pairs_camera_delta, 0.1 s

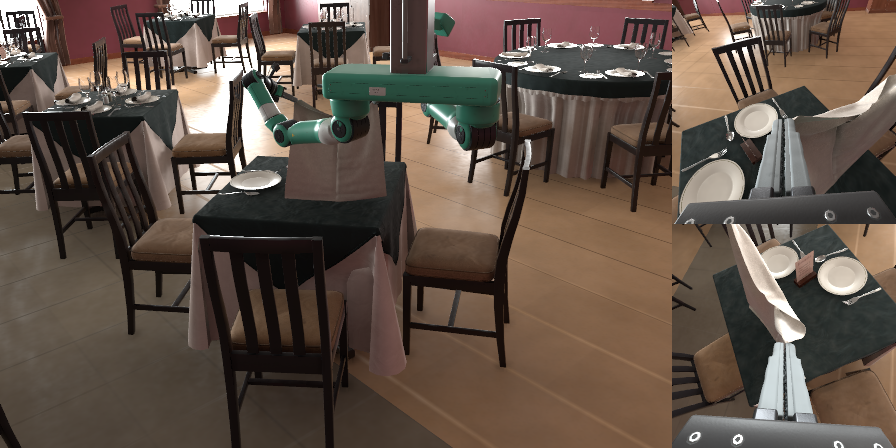R 155 -469 2397, -53 61 59, 64 -16 75, 1. L -167 -488 2465, 55 12 83, 80 22 -56, 2. Base. Camera 1757, -4 -91 -42

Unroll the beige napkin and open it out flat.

R: position x=+23 y=-32 z=+0 rotation rx=+10.5 ry=-11.0 rz=-8.0 grip=-1 | L: position x=-18 y=-36 z=+10 rotation rx=-1.5 ry=+1.2 rz=+2.4 grip=+1
